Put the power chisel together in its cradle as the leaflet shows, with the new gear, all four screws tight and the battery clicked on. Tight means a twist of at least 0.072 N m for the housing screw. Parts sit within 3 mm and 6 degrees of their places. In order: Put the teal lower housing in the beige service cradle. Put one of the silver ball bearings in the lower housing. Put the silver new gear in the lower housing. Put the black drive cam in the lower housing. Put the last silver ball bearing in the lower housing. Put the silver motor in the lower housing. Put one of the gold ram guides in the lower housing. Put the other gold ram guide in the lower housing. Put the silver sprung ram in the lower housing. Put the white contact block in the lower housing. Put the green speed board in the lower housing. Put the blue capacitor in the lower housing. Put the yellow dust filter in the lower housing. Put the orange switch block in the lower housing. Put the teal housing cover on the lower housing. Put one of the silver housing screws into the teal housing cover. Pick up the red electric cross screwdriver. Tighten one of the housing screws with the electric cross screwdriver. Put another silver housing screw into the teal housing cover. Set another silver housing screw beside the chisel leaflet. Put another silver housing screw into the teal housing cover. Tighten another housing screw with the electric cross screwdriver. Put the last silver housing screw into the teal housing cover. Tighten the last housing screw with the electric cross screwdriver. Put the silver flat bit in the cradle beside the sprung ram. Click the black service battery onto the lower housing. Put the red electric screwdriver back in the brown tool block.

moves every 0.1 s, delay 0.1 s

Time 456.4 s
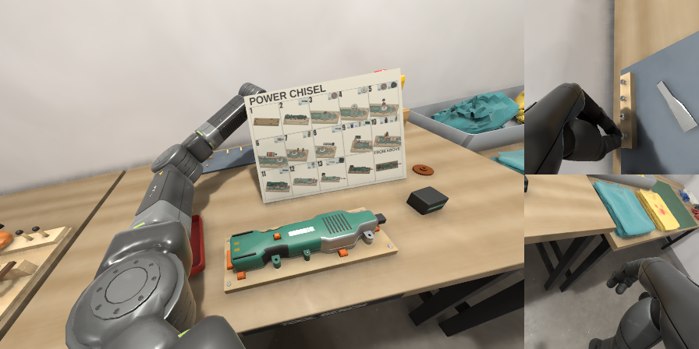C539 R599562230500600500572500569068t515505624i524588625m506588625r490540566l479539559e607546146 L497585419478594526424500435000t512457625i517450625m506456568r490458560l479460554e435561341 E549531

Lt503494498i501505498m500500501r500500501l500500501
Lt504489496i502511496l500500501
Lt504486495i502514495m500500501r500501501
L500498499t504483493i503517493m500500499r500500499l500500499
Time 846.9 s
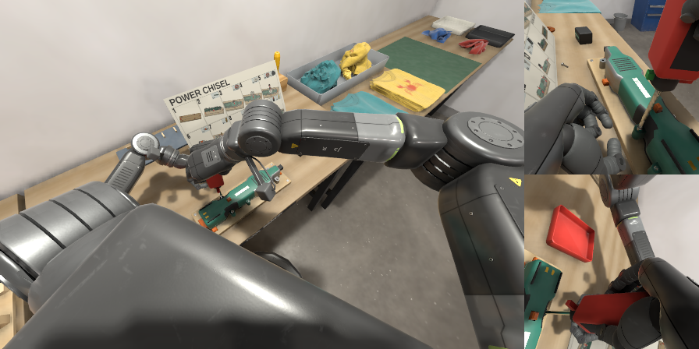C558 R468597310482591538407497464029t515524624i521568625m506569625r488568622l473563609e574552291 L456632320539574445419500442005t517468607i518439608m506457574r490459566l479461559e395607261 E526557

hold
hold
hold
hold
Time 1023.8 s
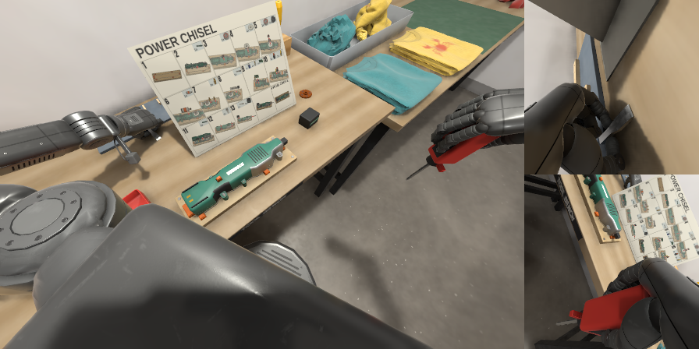C561 R592573303502598521404497526033t504520624i522566626m505571627r487561622l472561608e632554222 L396617357464584540434507425002t517466606i519442608m507457574r490460566l478461560e369542258 E526557

Lt500497500i500505500
Lt500500499i500502499
Lt501495497i501505496m500500498r500500498l501499498
Lt502490494i502509493m500500497r500500497
Lt502489494i502510494m500500497r500500497l501499497
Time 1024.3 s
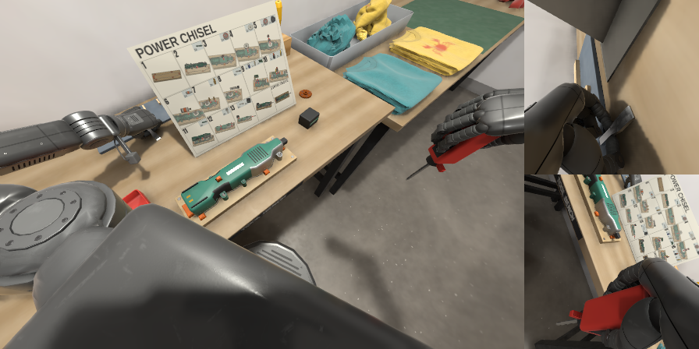C561 R592573303502598521404497526033t504520624i522566626m505571627r487561622l472561608e632554222 L396617357464584540434507425000t517465605i519445607m507457573r490460565l479461559e369543258 E526557

L501498500t501493497i501507497m500500497r500500497
L502496500t501497499i501504499m500500497r500500497l500500498
L502494499m500500497r500500497l500500498
L501493499m500500497r500500497l500500498
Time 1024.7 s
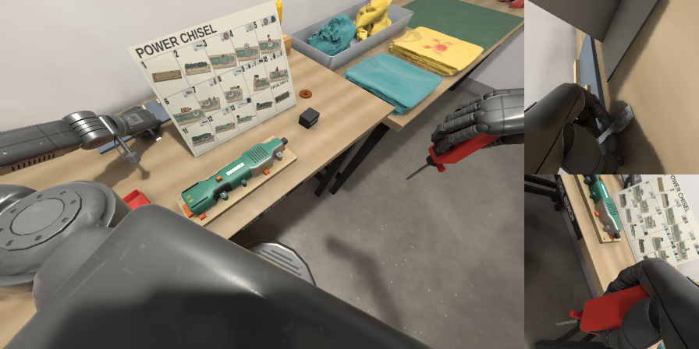C561 R592573303502598521404497526033t504520624i522566626m505571627r487561622l472561608e632554222 L396617357464584540434507425000t518464605i519445607m507457569r490460561l479460556e369542257 E526557

L501492498t500496499m500500497r500499497l500499498
L502492498
L502494497t500495499i500505498m500500497r500499498l500499498
hold
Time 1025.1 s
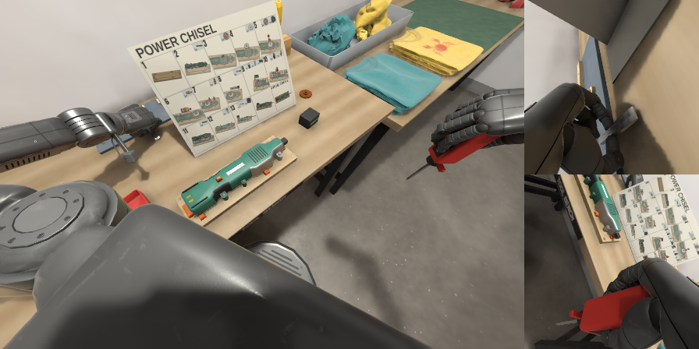C561 R592573303502598521404497526033t504520624i522566626m505571627r487561622l472561608e632554222 L397614356464584540434507425000t517465606i519445607m507457566r490459558l479459553e369540256 E526557

L501498500
Lm500499499r499499499l500499498
hold
hold
Lt501495497i501506497m500499499r500499499
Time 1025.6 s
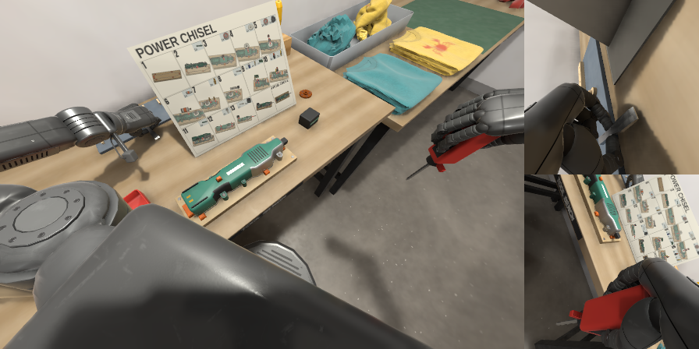C561 R592573303502598521404497526033t504520624i522566626m505571627r487561622l472561608e632554222 L397614356464584540434507425000t517464606i519445608m507456563r490458556l478458551e369540256 E526557

hold
hold
hold
Rt510541486
hold
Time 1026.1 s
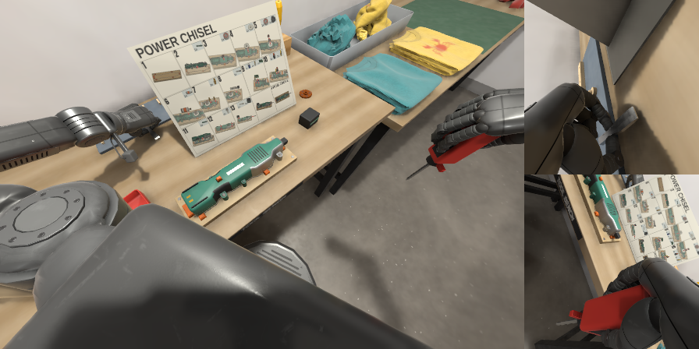C561 R592573303502598521404497526033t505520624i522566626m505571627r487561622l472561608e632554222 L397614356464584540434507425000t517464606i519445608m507455562r490457556l478458550e369540256 E526557

hold
hold
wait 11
Rt508541486 L502496496499500499500
L504493493498501498500
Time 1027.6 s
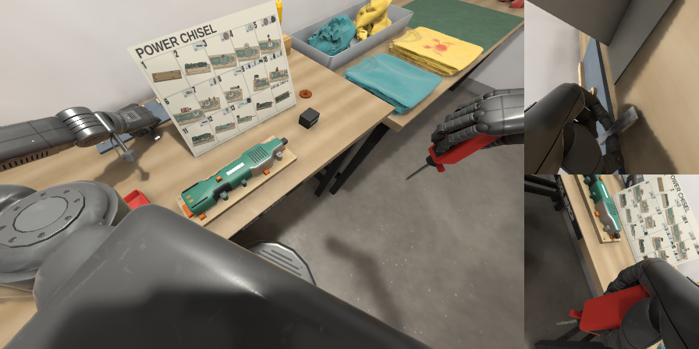C561 R592573303502598521404497526034t505520624i522566626m505571627r487560622l472561608e633554222 L397613356465585540434507425000t517464606i519445608m507455562r490457556l478458550e369540256 E526557

L505491489497501497500
L506489486497501497500
L507488484496502496500
L507489484496502496500
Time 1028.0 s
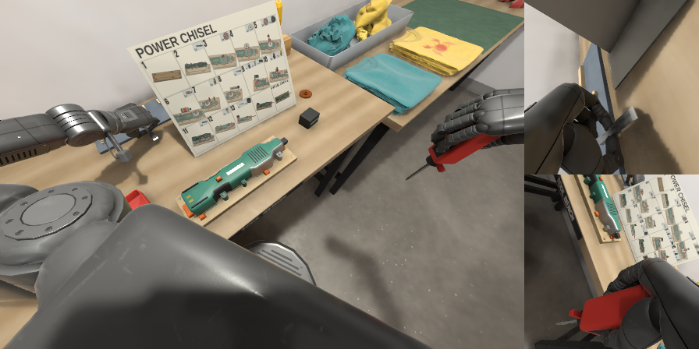C561 R592573303502598521404497526034t505520624i522566626m505571627r487560622l472561608e633554222 L400609350469588537433507426000t517464606i519445608m507455562r490457556l478458550e370532253 E526557

L505492488497501497500
L503494493498501498500
L502497497
hold
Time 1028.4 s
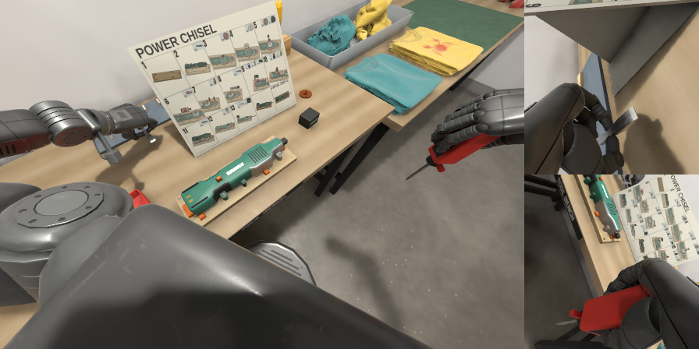C561 R592573303502598521404497526034t505520624i522566626m505571627r487560622l472561608e632554222 L401607347473590534432507427000t517464606i519445608m507455562r490457556l478458550e372525253 E526557

hold
hold
R501498500 L500500499
R501496500
R500492500e499496501 Le497502500
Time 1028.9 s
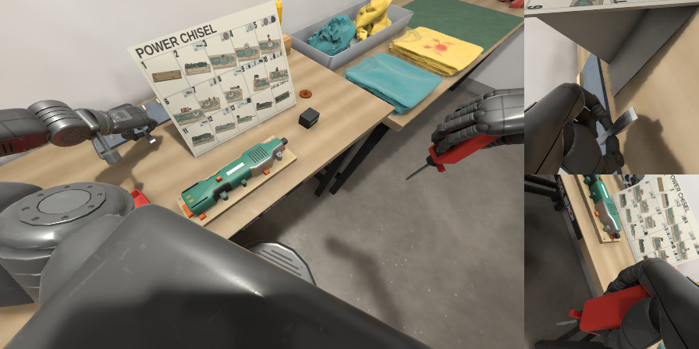C561 R592572303502598521404497526034t505520624i522566626m505571627r487560622l472561608e632554222 L401608346473590534432507427000t517464606i519445608m507455562r490457556l478458550e372525252 E526557

R500489499e498492500 Le495502501
R500486499e498489500 L500500500e494503501
R501486500e498487500 Le494503502
R501483500e498485500 Le494502502
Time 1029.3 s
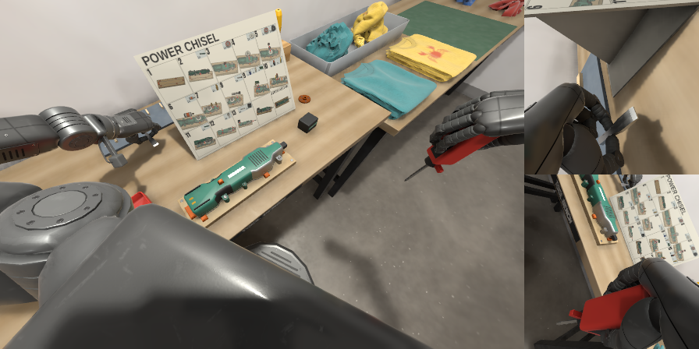C560 R593573305502598521404497526034t505520624i522566626m505571627r487560622l472561608e633555224 L402613348473590534432507427000t517464606i519445608m507455562r490457556l478458550e371531255 E526557

R501480500e497482500 Le494501502
R500479500e497481500 L501500500e495501503
R500478500t507541486e498479500 Le496499503
R501478500e498480501 Le497498503
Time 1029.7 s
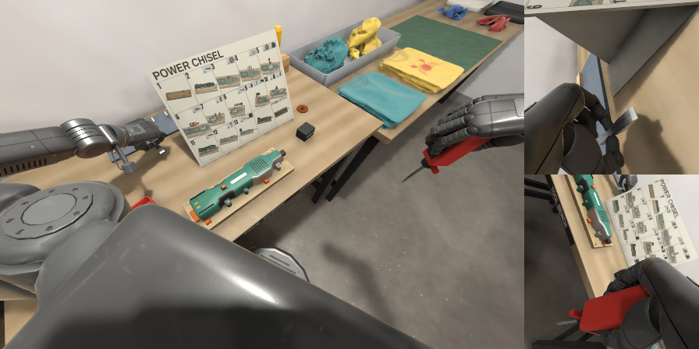C559 R594573308502598522404497526034t505520624i522566626m505571627r487560622l472561608e633556226 L403622351473590534432507427000t517464606i519445608m507455562r490457556l478458550e370540258 E526557

R501477500e498481501 Le497497503
R501476500e498480501 Le498496503
R501478500e498481501 L501499500e498497503
R501478500e498480501 Le499496503
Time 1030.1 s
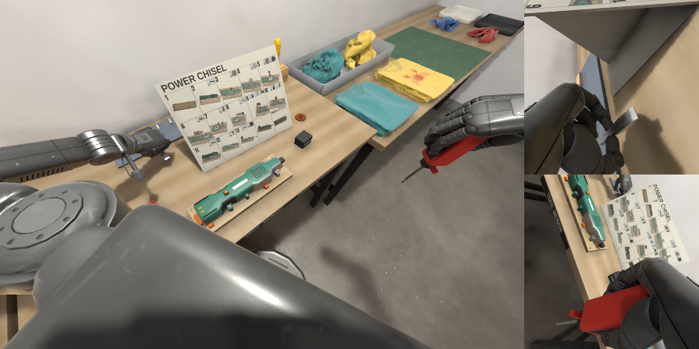C558 R595573309502598521404497526034t505520624i522566626m505571627r487560622l472561608e633557229 L404630353473590534432507427000t517464606i519445608m507455562r490457556l478458550e370547261 E526557

R501479500e498479500 Le499495503
R501482500e499479499 Le500495503
R501484500e499481499 L501498500e500495502
R501486500e499485500 Le500496502
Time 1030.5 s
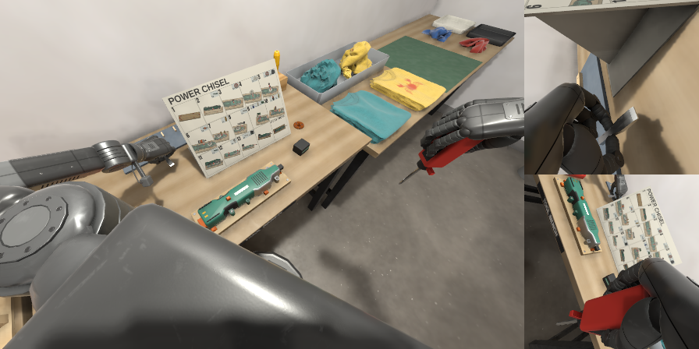C558 R596575311502598521404497526034t505520624i522566626m505571627r487560622l472561608e633558229 L405640354473590534432507427000t517464606i519445608m507455562r490457556l478458550e370555264 E526557

R501487500e499489501 Le500497501
R501490500
R501493499e500496501 Le500498500
R500496499
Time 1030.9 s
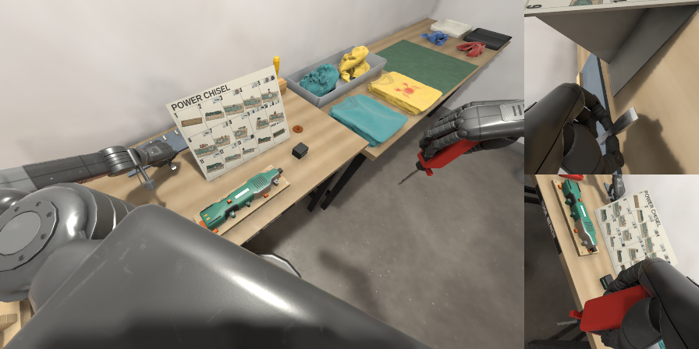C558 R596575311502598521404497526034t505520624i522566626m505571627r487560622l472561608e633558230 L405643354473590534432507427000t517464606i519445608m507455562r490457556l478458550e371557264 E526557

hold
hold
hold
L505498493499501499500
L511498486498501498500
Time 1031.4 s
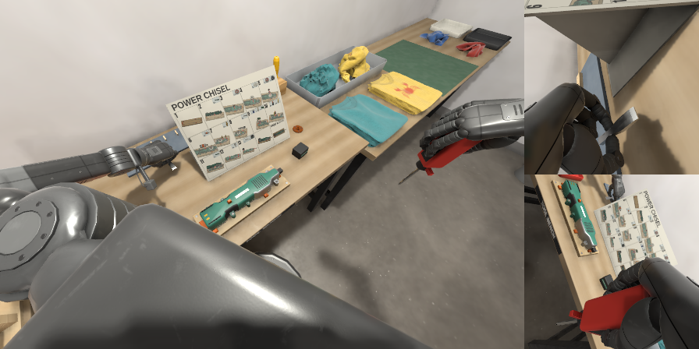C558 R596574311502598521404497526034t505520624i522566626m505571627r487560622l472561608e633558230 L405643353473590534431507428000t517464606i519445608m507455562r490457556l478458550e371557264 E526557

L516497477497502497500
L520497473496502496500
L521497470496503496500
L521497470496503496500
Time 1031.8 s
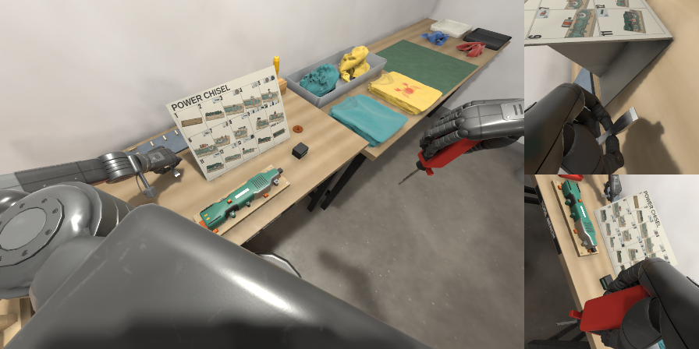C558 R596574311502598521404497526034t505520624i522566626m505571627r487560622l472561608e633558230 L414642341480593530429507430000t517464606i519445608m507455562r490457556l478458550e370555259 E526557

L522497472496502495500
L525497476495502495500t500495499
L527497479494502495500
L529496481493501494500
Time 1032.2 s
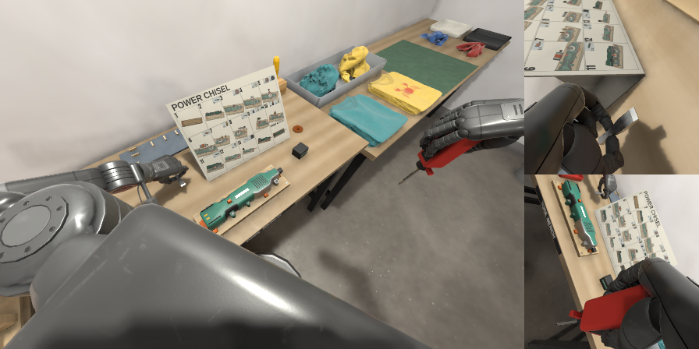C558 R596574311502598521404497526034t505520624i522566626m505571627r487560622l472561608e633558230 L423642333486596525428507431000t517465606i519446608m507455562r490457556l478458550e370553256 E526557

L529495483493500494500t501495498e500501503
L529494483494501494500
L530494484494501494500
L532496487494500495500
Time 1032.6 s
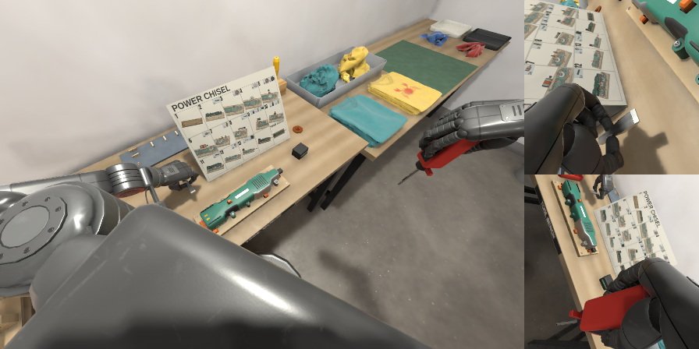C558 R596575311502598521404497526034t505520624i522566626m505571627r487560622l472561608e633558230 L436640325495599516428507431000t517465607i519446608m507455562r490457556l478458550e370555257 E526557

L534496497496498496500
L535495507497496497500e503516530
L533496515498495498500e506504550
L532497519499495499500e511488567
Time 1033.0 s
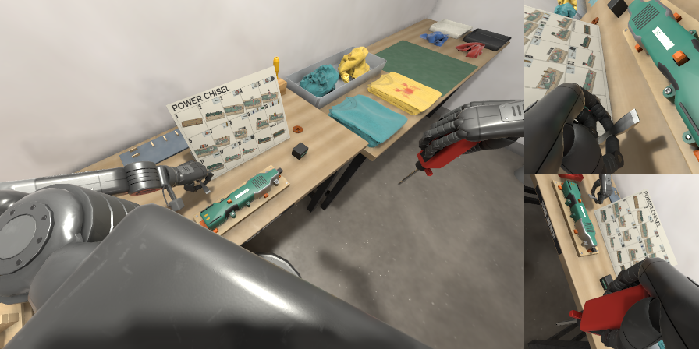C558 R596575311502598522404497526034t505520624i522566626m505571627r487560622l472561608e633558230 L450639327499599511432507427000t517465607i519446608m507455562r490457556l478458550e371559271 E526557

L531498519500495499500
L530497518500495499500
L531498516499494499500e529487561
Re499502501 L532497517499494499500e532493555
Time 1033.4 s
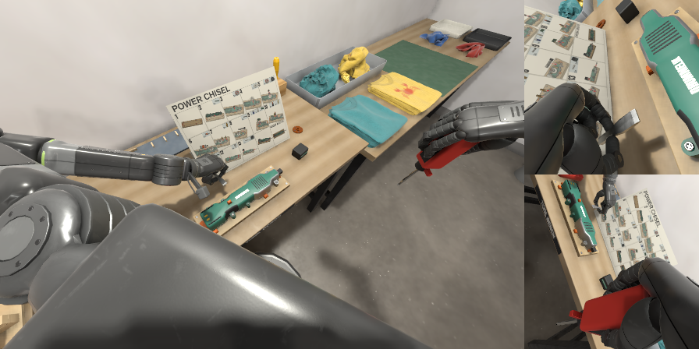C558 R596575311502598521404497526034t505520624i522566626m505571627r487560622l472561608e632558229 L464638335499599510438507422000t517465607i519446608m507455562r490457556l478458550e380552298 E526557

L533497518500493500500e534499548
R500497499 L533497518500492500500e536504542
L532497519501490501500e537510537
L530497517501490502500e535511532
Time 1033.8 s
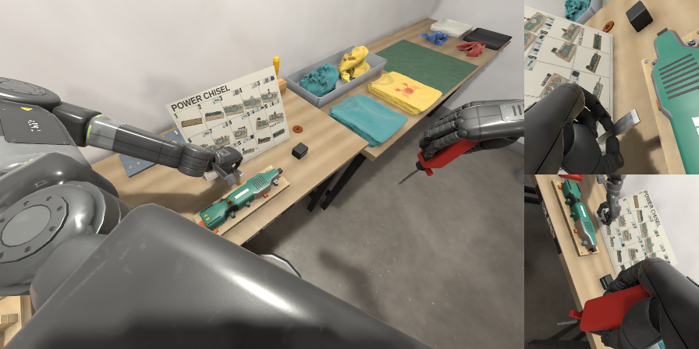C558 R596575311502598521404497526034t505520624i522566626m505571627r487560622l472561608e632559230 L476638343497599510447507416000t517465607i519446608m507455562r490457556l478458550e394553317 E526557

L519499510501493502500
L507498503
hold
hold
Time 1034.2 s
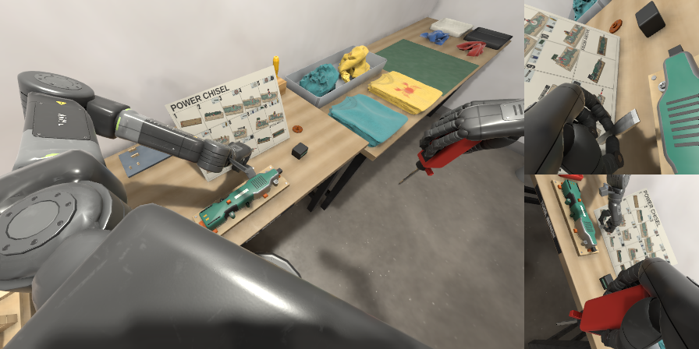C558 R596575311502598521404497526034t505520624i522566626m505571627r487560622l472561608e632559230 L480637345495599510452507412000t517465607i519446608m507455562r490457556l478458550e400555322 E526557

hold
hold
L499500500
hold
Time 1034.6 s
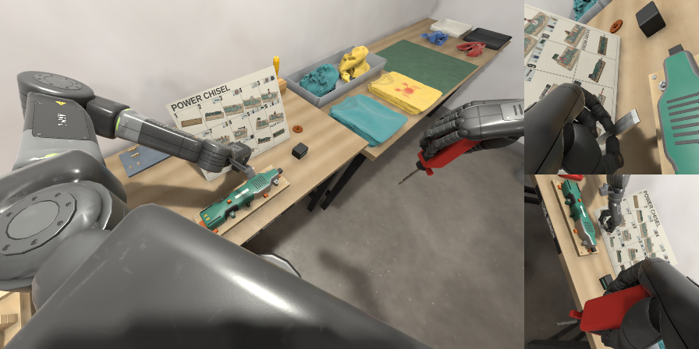C558 R596575311502598521404497526034t505520624i522566626m505571627r487560622l472561608e632559230 L480637345495599510452507413000t517465607i519446608m507455562r490457556l478458550e400555322 E526557

hold
hold
R497505499 L505498502501498500500t501494497i501505497
R495514501499500500500 L512498506501495501500
R492523502498500500500 L519498509501493502500
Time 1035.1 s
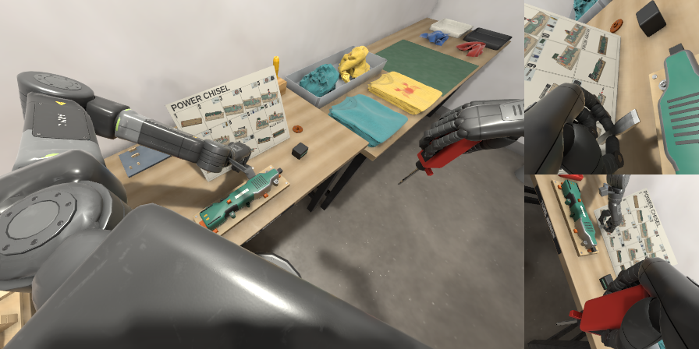C558 R595576311502598521404497526034t505520624i522566626m505571627r487560622l472561608e632560230 L482637347495599511454507412000t517465606i519446608m507455562r490457556l478458550e404555325 E526557

R491527502498499500500 L523498512501492502500
R490530502498499500500t509541486 L525497514501491502500
R490528502498500500500 L525496514501490503500
R489528502498500500500 L524496513501490503500
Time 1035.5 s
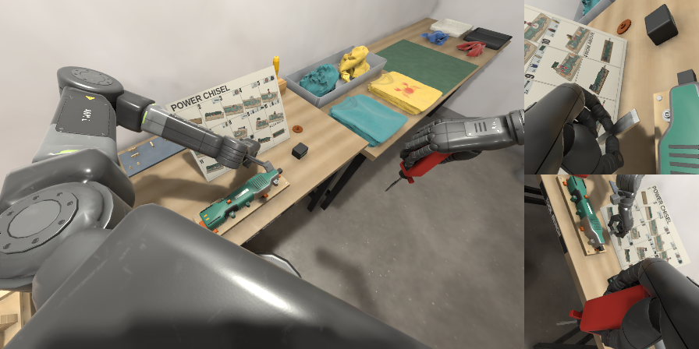C558 R591589312502598518403497525034t505520624i522566626m505571627r487560622l472561608e631565230 L491637352490599511465507407000t517464606i519446608m507455562r490457556l478458550e417557332 E526557

R489528502497500500500 L524497512501490502500
R489529503498500500500 L522498510501488502500
R488529503498500500500 L520499506501487502500
R489530504498499500500 L518499503501487502500
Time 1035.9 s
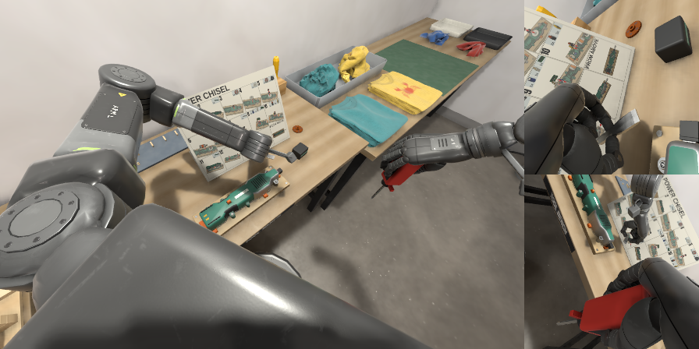C558 R587601313502599514403498526034t505520624i522566626m505571627r487560622l472561608e629570232 L500636357485598510480507402000t517464606i519446608m507455562r490457556l478458550e432559337 E526557

R490530505498499500500 L516499502501487502500
R490530504498500500500 L514499502500487502500
R489530504498500500500 L514500502500486502500e531504503
R489530504497500500500 L515500502500486502500
